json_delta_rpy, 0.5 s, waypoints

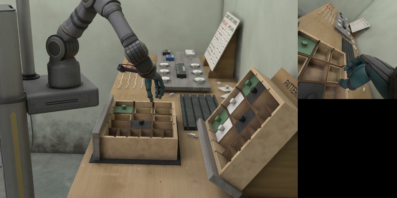R 303 -355 146, 7 -2 -100, 85 53 5, 26, tips 13 20 104, 18 58 105, 4 59 105. Base. Camera -265 -1574 593, 39 86 -32, 91 -40 1

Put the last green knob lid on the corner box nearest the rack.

{"arm": {"position": {"x": 0.4, "y": 0.2, "z": -0.6}, "rotation": {"roll": 0.0, "pitch": 0.1, "yaw": 0.0}, "thumb": {"thumb_x": 0.1, "thumb_y": 0.1, "thumb_z": 0.0}, "index": {"index_x": 0.0, "index_y": 0.1, "index_z": 0.0}, "middle": {"middle_x": 0.0, "middle_y": -0.1, "middle_z": -0.7}}, "base": {"forward": 56.9, "left": -14.1, "turn_left": 12.6}}
